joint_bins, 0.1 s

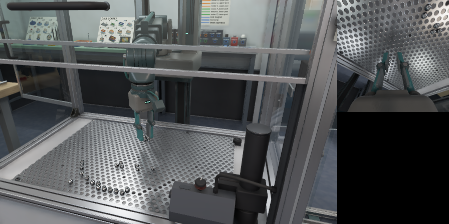R joints -16 87 75 75 0 -87 -32, 636 169 44, 0 0 -100, 74 -67 0, 19. Torso joints 614. Camera 1221 408 382, -88 -25 -39, -27 96 0

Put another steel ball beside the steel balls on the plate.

132 129 134 134 128 127 122 51 128
